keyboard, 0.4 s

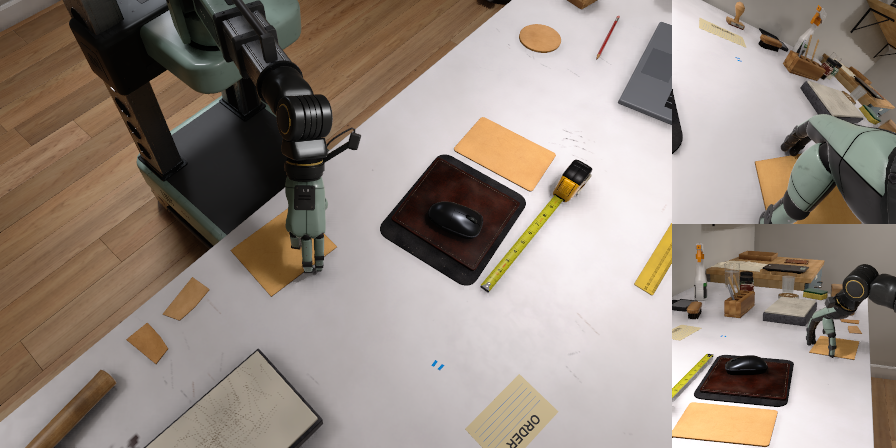R -44 830 471, 0 100 -1, -3 -1 -100, 80, tips 15 -1 125, 24 94 126, 6 96 125, -10 40 66. Camera 844, -1 85 52, 100 1 0

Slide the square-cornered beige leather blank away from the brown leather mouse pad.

> a2 w2 x13 thumb 0 5 0 index 0 -2 0 middle 1 -2 -1 ring 0 0 -5
